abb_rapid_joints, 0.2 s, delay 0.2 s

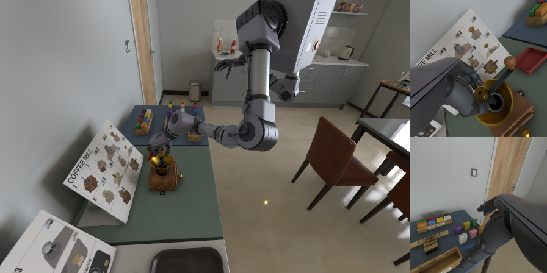R joints -11 8 138 23 -67 23, 441 -205 409, 29 49 -82, 96 -13 27, 96, tips 15 -12 123, 26 105 124, 5 106 125, -16 106 122, -40 102 103. L joints -37 31 112 -8 -50 61, 284 445 193, -1 -1 -100, -84 -54 1, 36, tips 15 -21 124, 23 -72 125, 5 -73 126, -11 -40 66, -27 -38 60. Torso joints 686. Base. Camera -267 833 759, 50 -65 -57, -76 -65 6
T_ROB_R: MoveAbsJ [-11.3,7.5,137.8,22.8,-66.9,22.9], vmax, fine, tool0;
T_ROB_R: g_MoveTo 96.0;
T_ROB_R: Set_thumb [15.0,-12.0,123.1];
T_ROB_R: Set_index [25.9,105.4,124.4];
T_ROB_R: Set_middle [5.0,106.2,125.3];
T_ROB_R: Set_ring [-16.1,106.2,121.7];
T_ROB_R: Set_little [-39.7,102.0,103.2];
T_ROB_L: MoveAbsJ [-37.2,30.9,112.3,-7.5,-49.6,61.2], vmax, fine, tool0;
T_ROB_L: g_MoveTo 36.1;
T_ROB_L: Set_thumb [15.2,-21.5,124.2];
T_ROB_L: Set_index [22.8,-72.4,124.9];
T_ROB_L: Set_middle [5.0,-72.8,125.5];
T_ROB_L: Set_ring [-11.3,-40.2,66.0];
T_ROB_L: Set_little [-27.0,-37.5,59.6];
Set_torso [686.3];
Set_base [0.0,0.0,0.0];

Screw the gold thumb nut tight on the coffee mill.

T_ROB_R: MoveAbsJ [-11.3,7.5,137.7,22.9,-66.9,22.9], vmax, fine, tool0;
T_ROB_L: MoveAbsJ [-20.1,14.1,106.0,-23.8,-87.0,93.8], vmax, fine, tool0;
T_ROB_L: g_MoveTo 27.6;
T_ROB_L: Set_thumb [15.1,-22.1,124.3];
T_ROB_L: Set_index [22.6,-67.1,124.9];
T_ROB_L: Set_middle [5.0,-64.0,124.6];
T_ROB_L: Set_ring [-11.6,-41.0,65.2];
T_ROB_L: Set_little [-27.3,-37.5,59.7];
